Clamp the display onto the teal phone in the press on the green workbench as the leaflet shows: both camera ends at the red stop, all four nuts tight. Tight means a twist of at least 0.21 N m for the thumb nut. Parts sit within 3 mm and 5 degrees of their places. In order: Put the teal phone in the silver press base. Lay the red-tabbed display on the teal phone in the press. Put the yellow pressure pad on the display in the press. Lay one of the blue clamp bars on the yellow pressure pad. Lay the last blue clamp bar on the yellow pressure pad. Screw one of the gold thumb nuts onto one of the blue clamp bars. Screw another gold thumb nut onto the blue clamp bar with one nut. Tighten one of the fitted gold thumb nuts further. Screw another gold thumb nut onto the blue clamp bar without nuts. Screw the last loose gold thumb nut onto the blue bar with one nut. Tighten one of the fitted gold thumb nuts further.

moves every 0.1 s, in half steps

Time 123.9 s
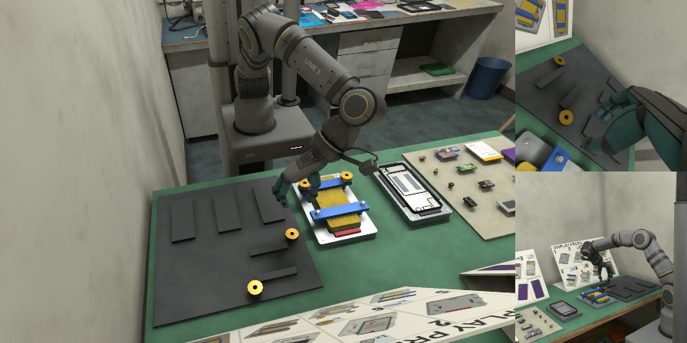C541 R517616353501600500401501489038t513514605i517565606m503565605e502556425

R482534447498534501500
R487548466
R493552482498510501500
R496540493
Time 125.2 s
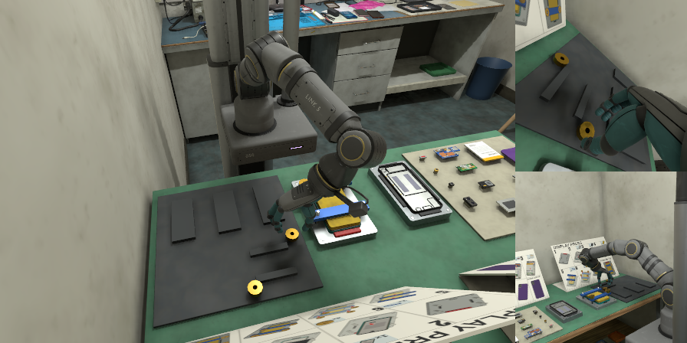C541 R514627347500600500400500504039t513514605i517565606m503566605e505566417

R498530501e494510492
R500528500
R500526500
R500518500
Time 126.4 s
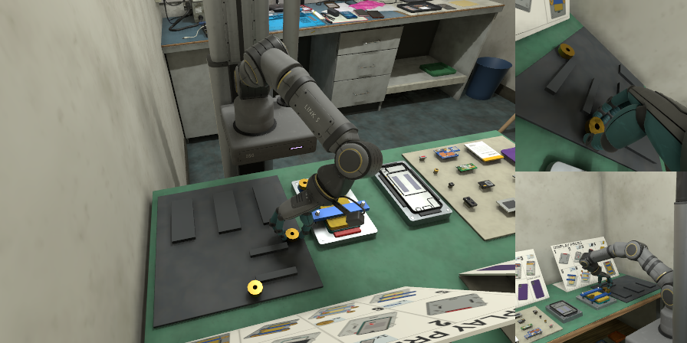C541 R514633347500600500400500504024t513520605i518555606m503558605e504568416

Rt500500499i500498499m500495500
Rm500495500
Rt500500499m500495500
Rm500495500
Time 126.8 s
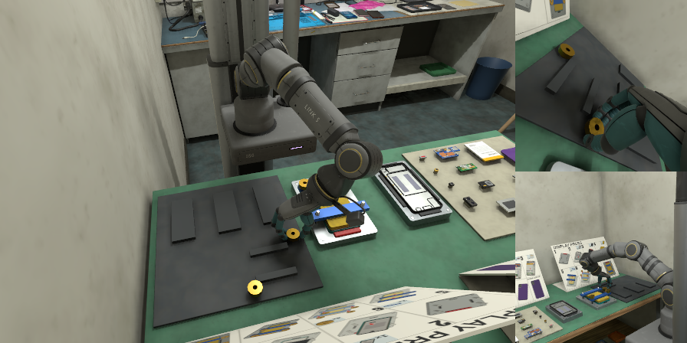C541 R515633347500600500400500504023t513518604i518555606m503554606e504568416

Rt500504499i500497499m500499499
Rt501510498i500494498m500499498
Rt501514497i500492498m500498498
R500496500
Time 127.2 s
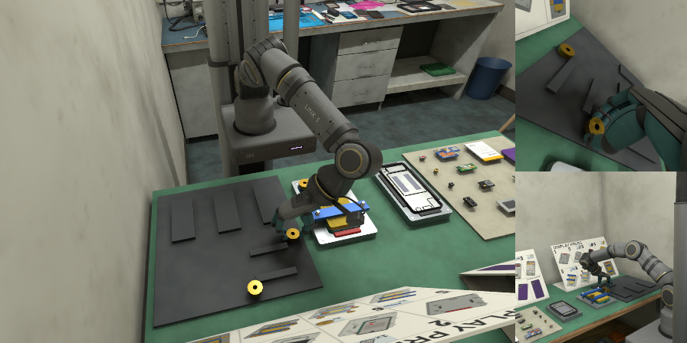C541 R515633347500600500400500504021t513520604i518554605m503553605e504568416

R498478501m500497499
R498458501t501511498i499491498
R497436500i499491497
R500426500
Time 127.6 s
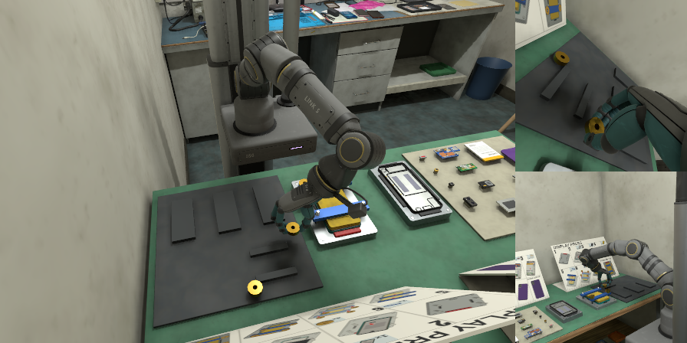C541 R514626347500600500400500503020t513520604i518554605m503553605e504566417

R505426503500498500500
R511432507500494500500t500509498i500493498
R512450508500482500500i500494498
R512468508503468500500
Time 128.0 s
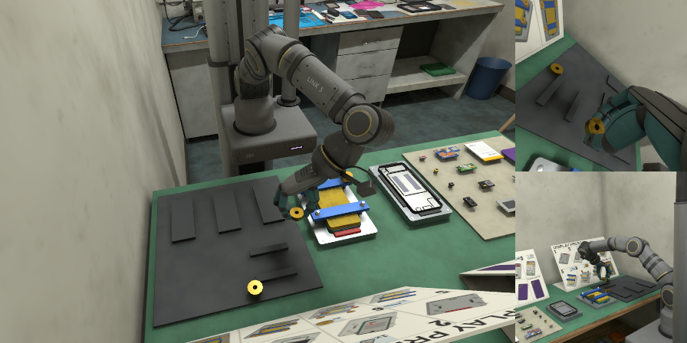C541 R516616348500600500400500498021t512520604i518553605m503553605e505563419

R513482510501458502500
R515490508500452500500
R516492510500450500500
R519494510500450500500e477462532
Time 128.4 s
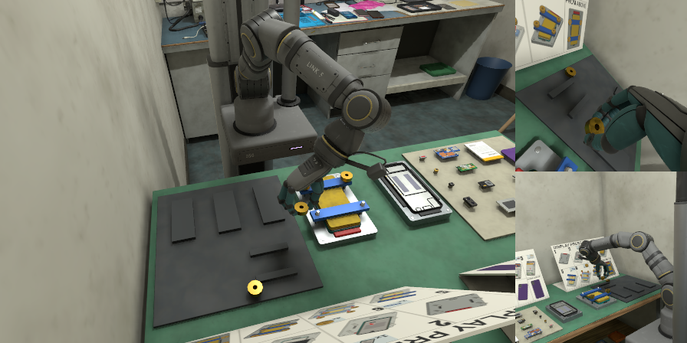C541 R519614349500600500404500472021t512520604i518554605m503553605e503557424

R520496512500450500500
R520498512500450500500
R520498512500450500500
R520498512500450500500
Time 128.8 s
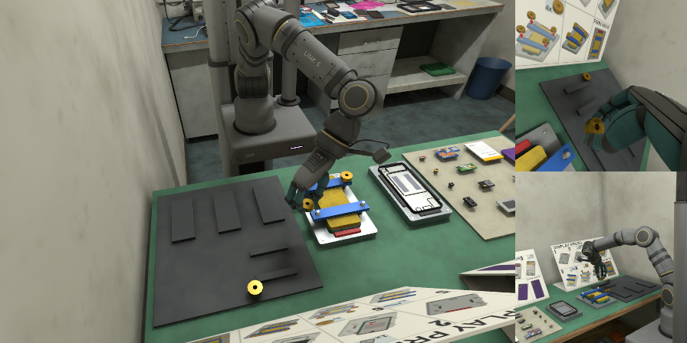C541 R522614351499600500415500447020t512520604i518554605m503553605e500551430

R522500513502450499500
R519500513502450499500
R519502513502450499500
R516502510500450500500
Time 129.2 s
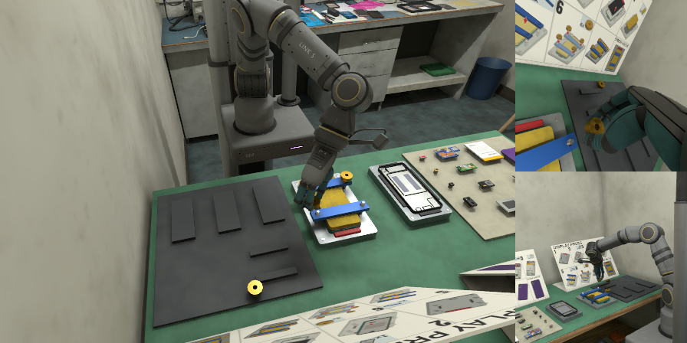C541 R525614353500600501430500428020t512520604i518554605m503553605e498547435

R516504510500452500500
R515506508500454500500
R512518508500466500500
R511528507t502510498m501498499
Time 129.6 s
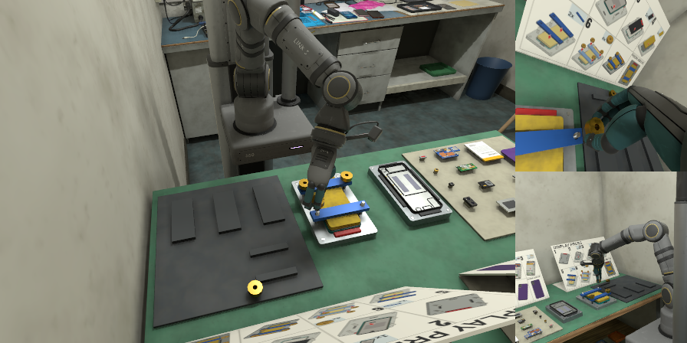C541 R528616354499600500452500412020t512520604i518554605m503553605e496544440

R510530505499490498500
R504524502
hold
R500506500
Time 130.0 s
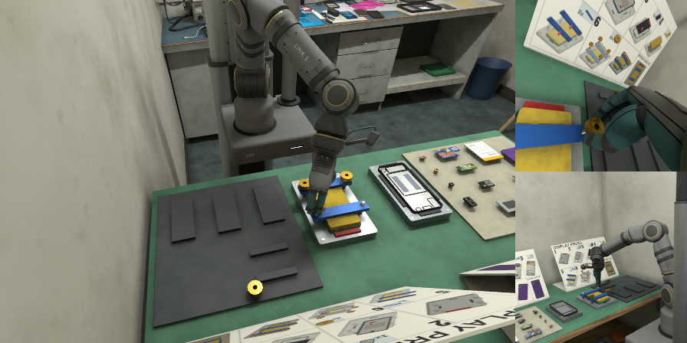C541 R529620355500600500455500411021t513520604i518554605m504553605e496545439

hold
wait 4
R498500501
R498504501
R498506501
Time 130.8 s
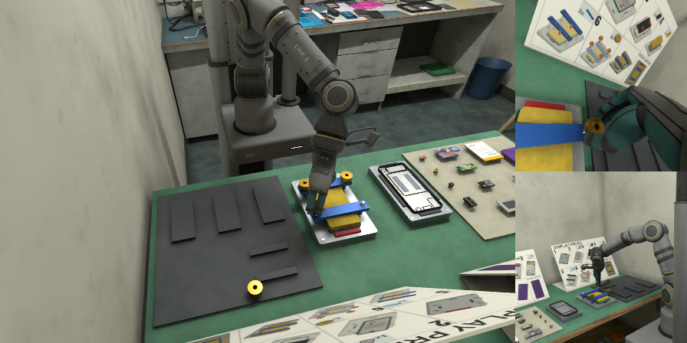C541 R529621355500600500454500411021t513520604i518554605m504553605e496545439

R499510498
R499510498
R499512498
R500510500
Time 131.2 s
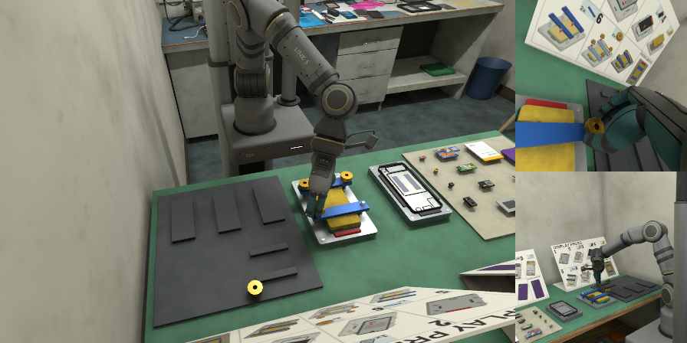C541 R529622355500600500454500411021t513520604i518554605m504553605e496545439

R500508500
hold
Rt501511498i499492498m500498500
R500500500t501513497i499491498m500497500
hold
hold
R499500498
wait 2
R500500500t501507498i500495498m500498499
R494498502t500501500i500499500m500499500
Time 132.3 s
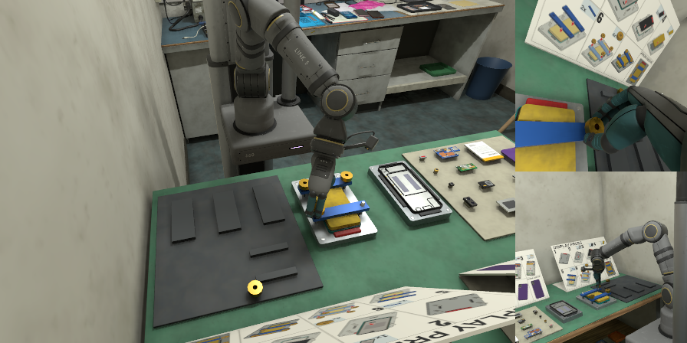C541 R529623355500600500454500411020t513520604i518554606m504553605e496545439

R467498517t500499500i500501500m500501500
R441498529t500499500i500502500m500502500
R448498507t500498500i500502500m500503500
R484498472t500497500i500504500m500506500
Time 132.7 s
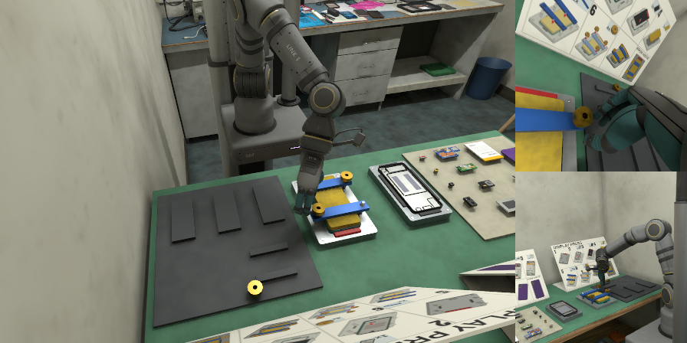C541 R523622357500600500455500411023t513519604i518556606m504554605e495543443

R534500445t500499500i500504500
R572500442503500500500t500501500
R587500466m500501500
R590500489t511507501
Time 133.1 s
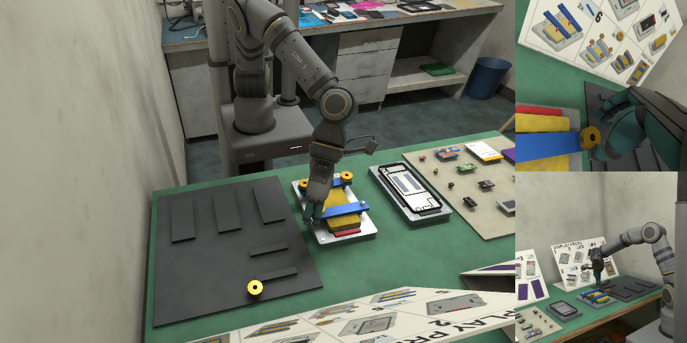C541 R527622351500600501454501411037t500510603i518560606m504559605e497547435

R553500516t515514501
R506502542t505506500
R456498553t500501500i500499500
R425500553
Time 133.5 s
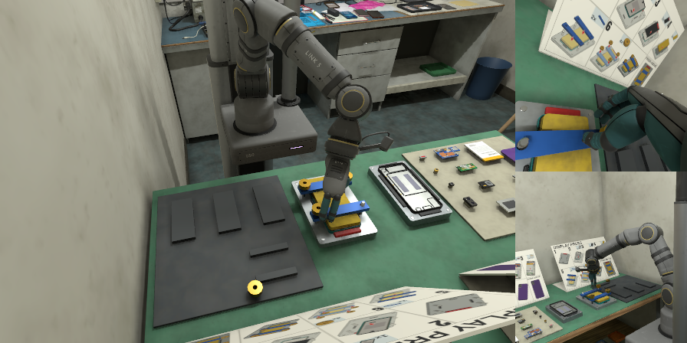C541 R534622355500600501455500411027t515520605i518560606m504560606e499546437

R412500538
R419500521m499494499
R450500487i499495499m500497499
R488500452m500499500
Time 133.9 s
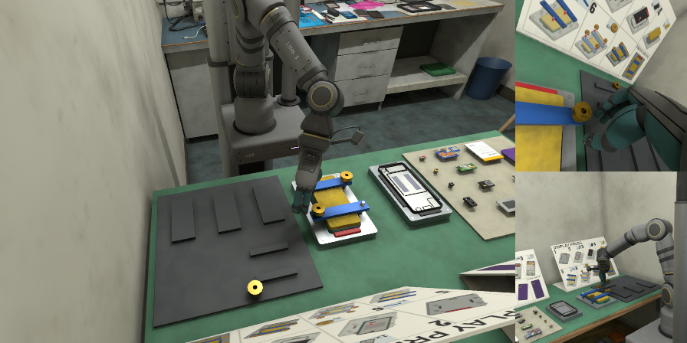C541 R522622359500600500454500411027t513520605i518559606m503559606e495542444

R535500436e501534433
R572500439e515544425
R588500465
R593500489t511504501
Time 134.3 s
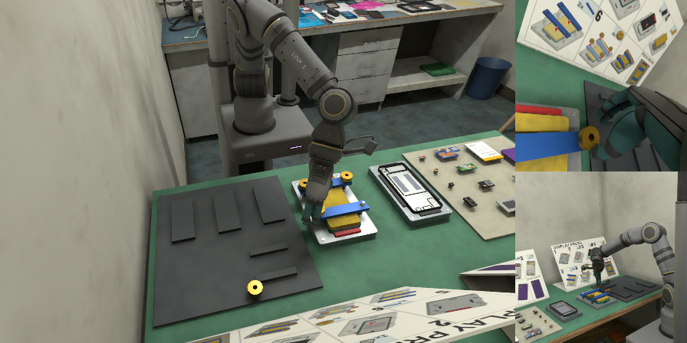C541 R529623351500600502455501411038t499508603i518559605m504559606e497548434

R557500515t516513501
R508502540t506507499
R457498555t501502500
R423500554
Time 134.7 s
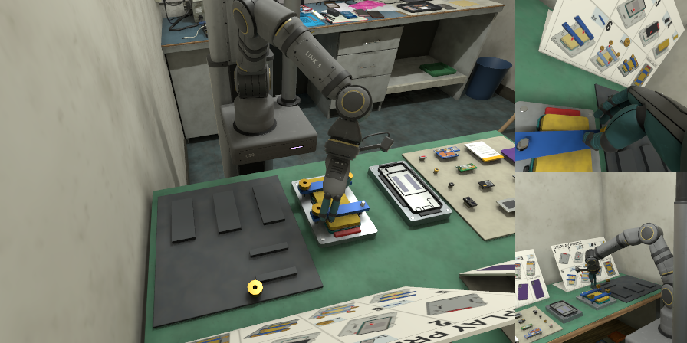C541 R535623353500600501454501411026t514521604i518559605m504559606e498547436

R410500539
R419500521t499499500m499494498
R450500487
R488500452
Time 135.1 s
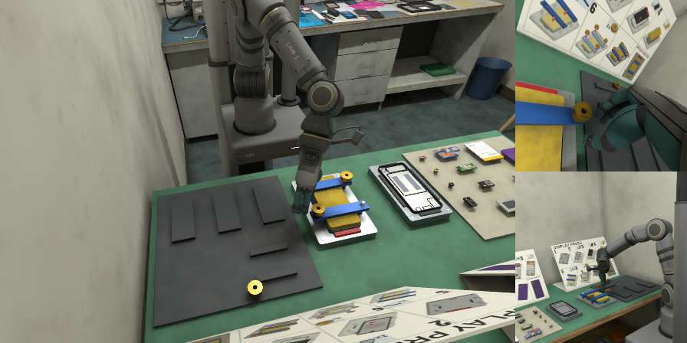C541 R523622359500600500455500411027t513520605i518560605m503559605e495542444

R535502436
R572500439
R588500465
R593500489t512505500e526526462
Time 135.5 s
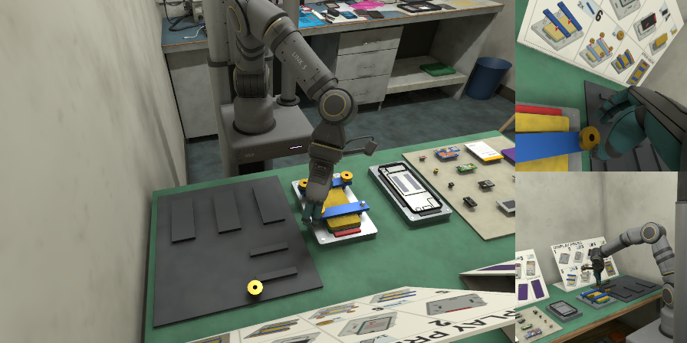C541 R529623351500600502455501411038t498508603i518559605m503559605e497548435

R557500515t516513501
R508502540
R457498555t501502500
R423498554t499500500
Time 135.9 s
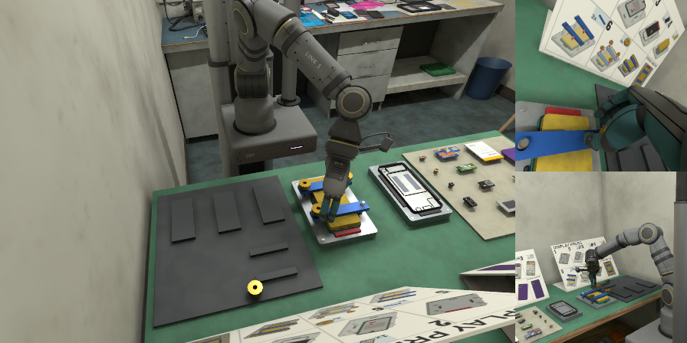C541 R535623353500600501454501411026t514520604i518559605m503559605e498547436

R410500539t499499500
R419500521
R452500486i499495499
R488500452
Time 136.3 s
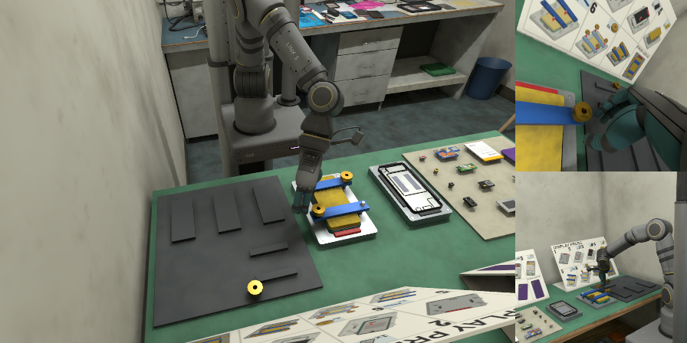C541 R522623359500600500455500411027t513520604i518559605m503559605e495542444

R535502436
R570500441
R588500465
R593500489t511504501
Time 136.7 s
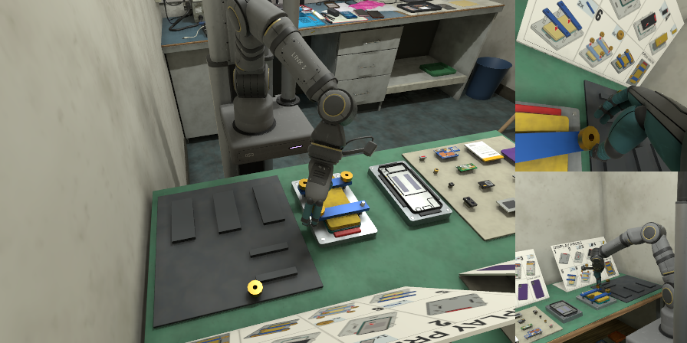C541 R529623351500600502455501411037t498509603i518559605m503559605e497547435

R560500515t516513501
R508502540t507507499
R457498555t502502500
R425498553t500499500
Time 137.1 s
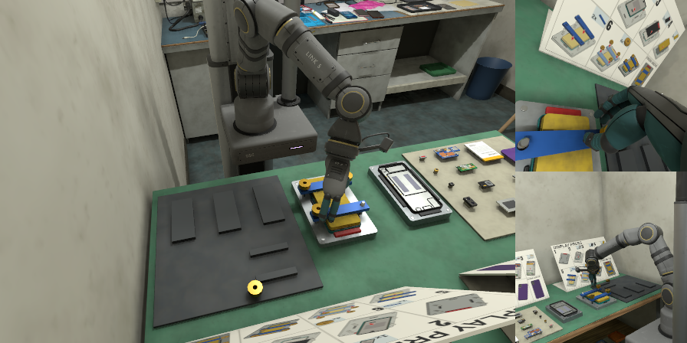C541 R535623354500600501455501411026t514521604i518559605m503559605e499546437

R412500538
R419500521
R450500487e481498503
R488500452t499500500e489518462
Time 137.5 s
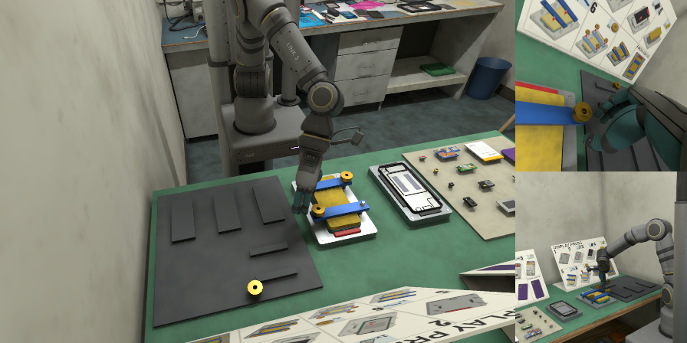C541 R522623359500600500455500411027t513519604i518559605m503559605e496542444

R535502436e501534433
R572500439e517542428
R588500465
R593500489t512505501
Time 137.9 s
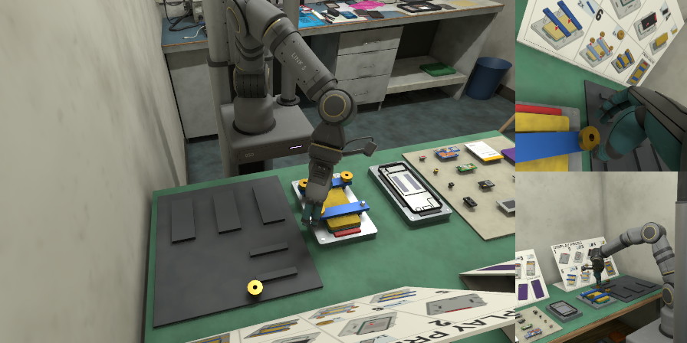C541 R527623351499600502454501411034t497512603i518559605m503559605e497548434

R560500515t517513501
R508502540t508507500
R456498553t501502500
R423498554
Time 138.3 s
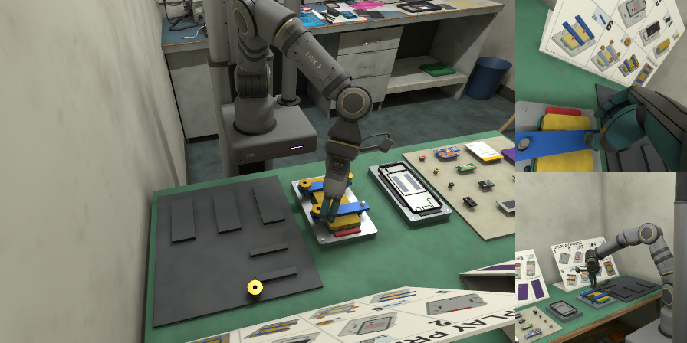C541 R534623355500600500455500411026t514520604i518559605m503559605e498546436

R413500539t498499500
R419500521t499499500
R450500487
R488500452
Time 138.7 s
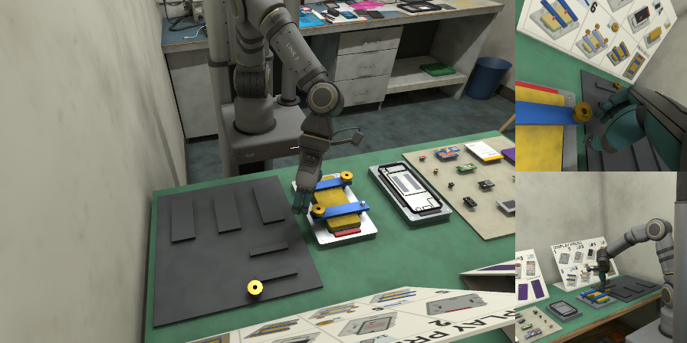C541 R522623358500600500455500411027t513519604i518559605m503559605e495542444

R535502436
R572500439
R588500465
R593500489t512505501e527526464
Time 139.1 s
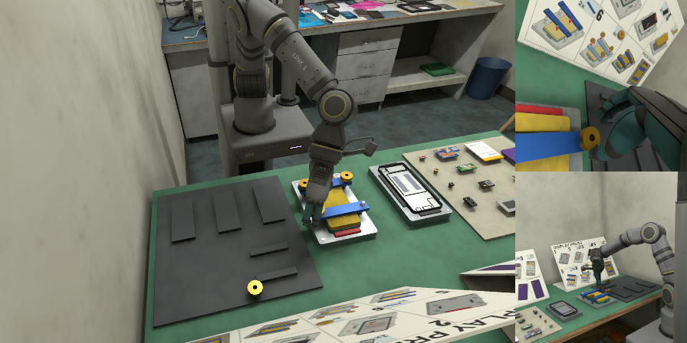C541 R529623351500600502455501411038t499508603i518559605m503559605e497548434

R555500516t516514501e513506494
R505500540t506507500
R456498553t501502500
R425498553t499499500
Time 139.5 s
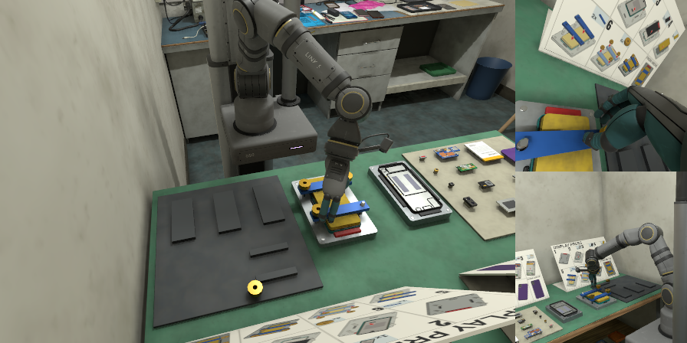C541 R534623354500600500455500411026t514521604i518559605m503559605e498547436

R413500539
R417500526
R442500512
R469500503
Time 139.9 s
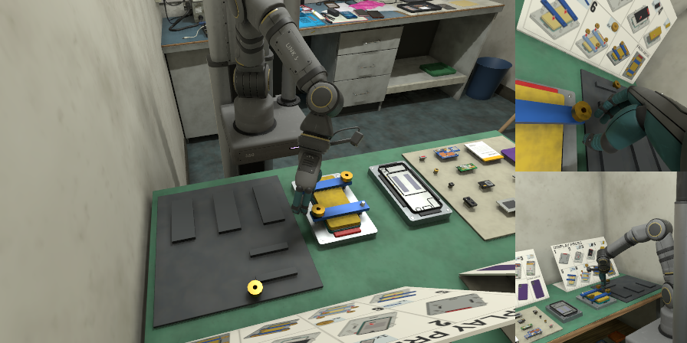C541 R522623359500600500455500411027t513519604i518559605m503559605e495542445

hold
hold
hold
hold
R507500474
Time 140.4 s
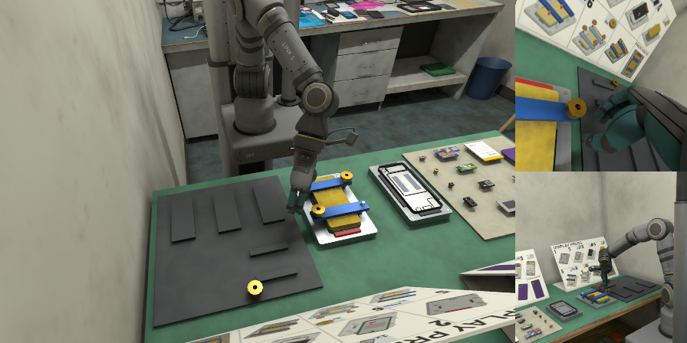C541 R520623360500600501454501411027t513519604i518559605m503559605e495542445

R520498449
R548500433
R575500440
R590500464
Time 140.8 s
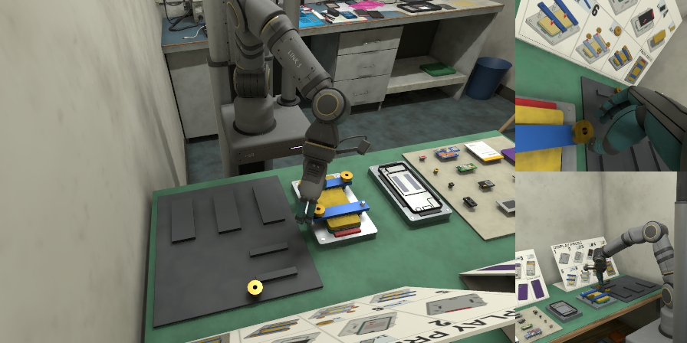C541 R524623353499600501454501411029t507517604i518559605m503559605e496546437

R594500491t511504501
R557500515t516513501
R508502540t506507499
R456498553t501502500
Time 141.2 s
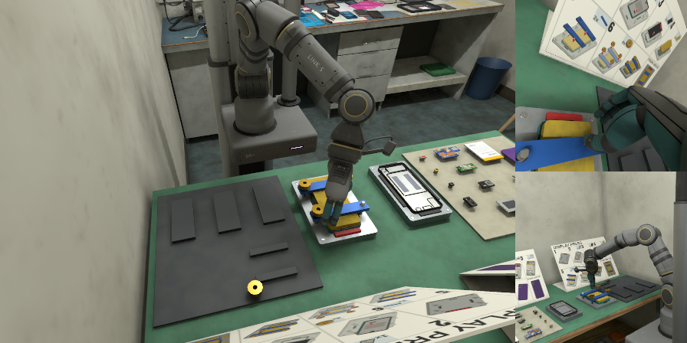C541 R536623352500600501455501411026t513520604i518559605m503559605e500548434

R423498554
R410500539
R417500523
R450500487e482498500
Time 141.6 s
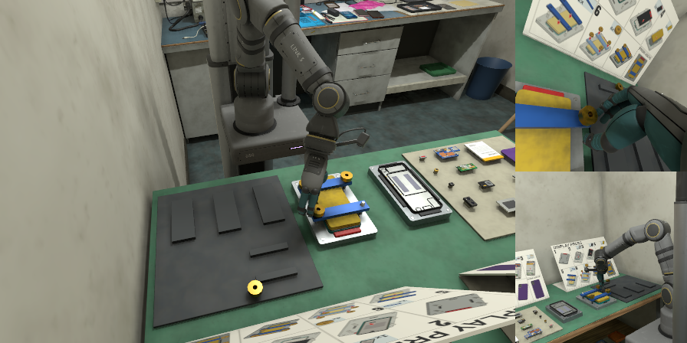C541 R526623359500600500455500411029t513520605i518562605m503560605e496542444

R488500452
R535502436
R572500439
R590500464
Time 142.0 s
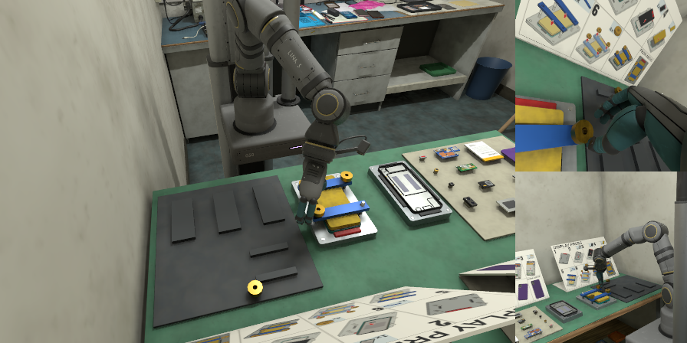C541 R525623352499600502454501411030t502516604i518559605m503559605e496546436

R593500489
R560500515t517513501
R508502540t507507499
R457498555t502502499
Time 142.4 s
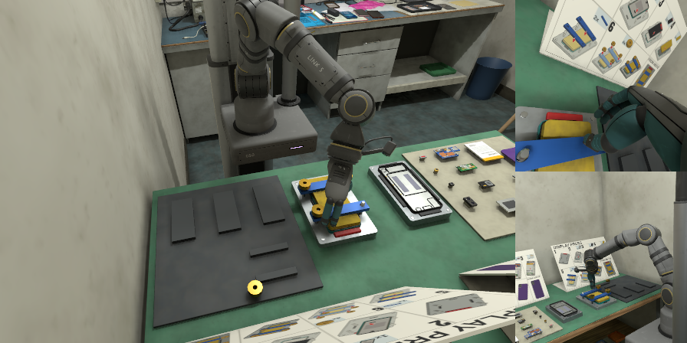C541 R536624352500600501455501411026t513520604i518559605m503559605e499548434

R423498554t500499500
R413500539
R419500521
R450500487
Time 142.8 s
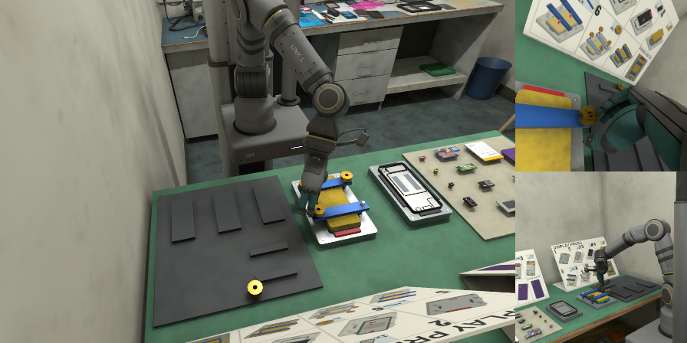C541 R524623359500600500455500411028t514519604i518561605m503560605e496542444

R488500452t499500500
R535502436
R571500438e516544426
R588500465e525538442
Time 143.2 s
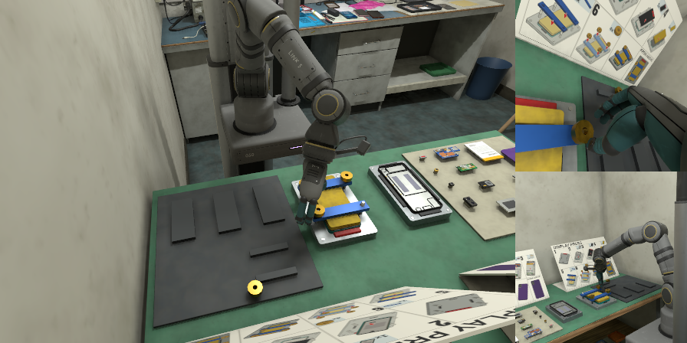C541 R525623352499600502454501411031t502515603i518559605m503559605e496546437

R595500488t511504501e527528461
R571498498t517513501
Rt507507500
Rt502502500
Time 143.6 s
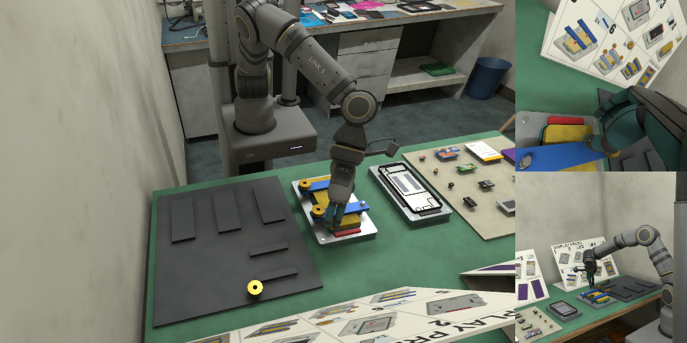C541 R538623350500600501454501411027t514520604i518559605m503559605e500550432

Rt499500500
hold
R500500500
R499496498
R496478495
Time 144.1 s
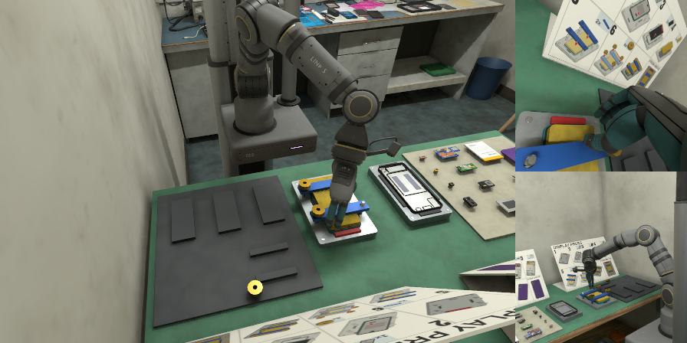C541 R538623350500600501454501411026t513520604i518559605m503559605e500550431

R491460492500498500500t500499500i500501500m500501500
R479454484500486500500
R465460474500472500500t500498500i500502500m500502500
R451474463500460500500
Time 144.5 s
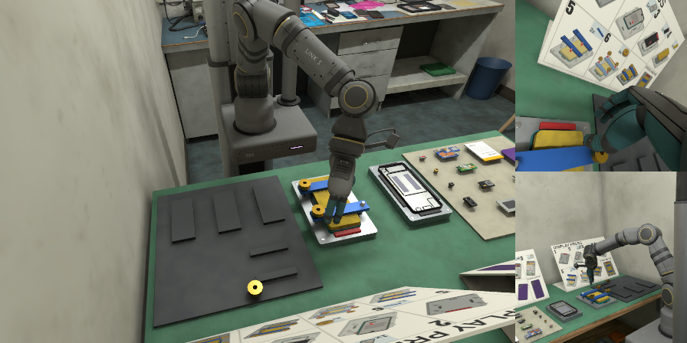C541 R536617348500600501460501408028t513519604i518560605m503560605e498548433

R443486457499454498500t500498500
R436496452499452498500
R435498450499452498500i500501500m500501500
R433498449498452501500t500499500
